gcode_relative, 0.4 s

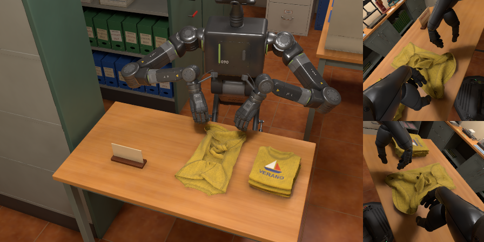R 307 -104 99, -24 5 -97, 90 39 -20, 31, tips 15 24 124, 21 70 125, 4 70 125, -13 70 122, -27 73 110. L 323 80 100, -23 1 -97, -74 65 18, 31, tips 15 -24 124, 21 -70 126, 4 -70 125, -13 -71 122, -28 -73 109. Base. Camera 1717 157 1260, -75 -20 -64, -22 98 -5

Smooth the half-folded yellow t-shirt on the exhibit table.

T1 G91 G1 X29.8 Y-5.9 Z7.5 A0.0 B-1.6 C-2.7 S37.5
T1 M100 (thumb) -0.2 -3.3 0.0
T1 M100 (index) 0.0 2.9 0.0
T1 M100 (middle) 0.0 3.9 0.0
T1 M100 (ring) 0.0 2.9 0.0
T1 M100 (little) -0.1 3.3 0.0
T2 G91 G1 X34.0 Y-4.5 Z7.9 A-0.7 B-1.1 C2.2 S37.9
T2 M100 (thumb) -0.1 3.2 0.0
T2 M100 (index) 0.0 -4.4 0.0
T2 M100 (middle) 0.0 -3.4 0.0
T2 M100 (ring) 0.0 -2.9 0.0
T2 M100 (little) 0.0 -3.3 0.0
